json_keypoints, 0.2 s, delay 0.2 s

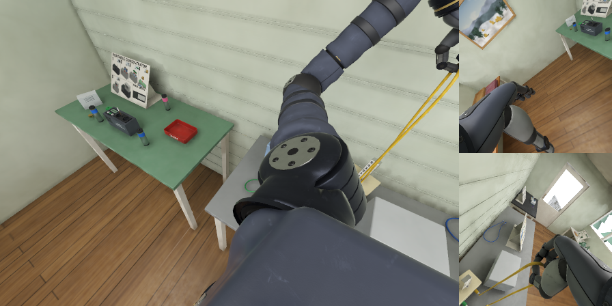R -118 -664 645, -18 0 -98, -97 18 17, 0, tips 17 41 107, 19 51 108, 7 45 63, -11 43 56, -22 42 51. L 430 217 576, 0 0 -100, -100 0 0, 96, tips 15 12 123, 21 -106 124, 4 -106 125, -13 -107 122, -28 -104 102. Base. Head -58 50. Camera 91 -66 846, 34 -54 -77, -85 -53 0
{"right": {"points": [-97.0, -664.5, 762.9, -108.6, -666.2, 643.1, -127.9, -662.7, 646.6], "thumb": [17.1, 41.1, 106.9], "index": [19.3, 50.5, 108.0], "middle": [6.6, 45.0, 62.8], "ring": [-10.6, 43.2, 55.6], "little": [-22.2, 41.5, 50.8]}, "left": {"points": [429.9, 217.4, 695.7, 371.9, 217.5, 575.7, 487.9, 217.5, 575.6], "thumb": [15.1, 12.0, 123.1], "index": [21.1, -105.7, 124.2], "middle": [4.0, -106.2, 125.3], "ring": [-12.5, -106.9, 121.6], "little": [-28.1, -104.4, 102.2]}, "base": [0.0, 0.0, 0.000], "head": [-1.011, 0.872]}

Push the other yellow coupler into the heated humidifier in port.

{"right": {"points": [-96.6, -658.2, 747.1, -108.1, -660.1, 627.2, -127.6, -656.6, 630.7], "thumb": [18.9, 50.5, 101.1], "index": [21.1, 42.3, 102.2], "middle": [6.6, 45.0, 63.5], "ring": [-9.9, 42.6, 56.1], "little": [-21.0, 40.7, 51.4]}, "left": {"points": [429.9, 218.3, 695.2, 371.9, 218.3, 575.3, 487.9, 218.3, 575.2]}, "base": [0.2, 0.0, 0.000], "head": [-1.008, 0.871]}
